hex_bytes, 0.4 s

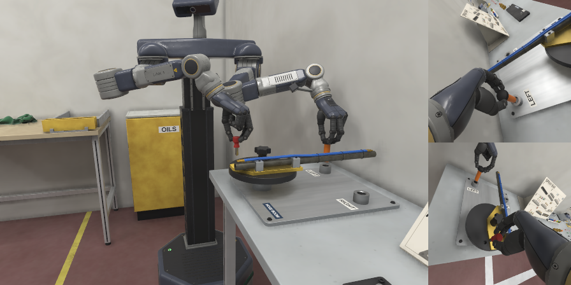R 63 190 816, 0 100 0, 96 0 -27, 13, tips 15 33 124, 24 59 125, 6 62 125, -10 43 56, -22 42 51. L 379 225 923, 0 100 0, -33 0 95, 24, tips 15 -27 124, 24 -66 125, 6 -66 125, -10 -43 56, -22 -42 51. Base. Camera 345, 0 24 97, 100 1 0

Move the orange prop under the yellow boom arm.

800800800800800800FE98008008008008008008008008008008008008008008008077F674E800800800E76800800800800800800800800800800800800800800800800800800
